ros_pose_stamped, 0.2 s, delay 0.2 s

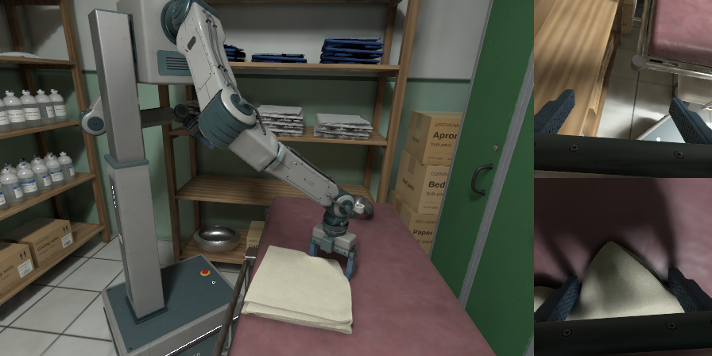R 249 -667 688, 0 0 -100, 22 -98 0, 102. L 313 144 890, 57 -45 -69, -62 -78 0, 110. Camera -333 -1102 1199, 58 74 -33, 79 -61 2
right_pose: {position: {x: 0.2492, y: -0.6666, z: 0.6876}, orientation: {x: -0.994, y: -0.110, z: -0.001, w: 0.000}}
right_gripper: {position: 0.1022}
left_pose: {position: {x: 0.3129, y: 0.1444, z: 0.8895}, orientation: {x: 0.866, y: -0.304, z: 0.375, w: 0.130}}
left_gripper: {position: 0.1100}

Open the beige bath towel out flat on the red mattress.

right_pose: {position: {x: 0.2390, y: -0.6715, z: 0.6878}, orientation: {x: -0.991, y: -0.132, z: -0.003, w: 0.002}}
left_pose: {position: {x: 0.3126, y: 0.1446, z: 0.8896}, orientation: {x: 0.866, y: -0.304, z: 0.375, w: 0.131}}
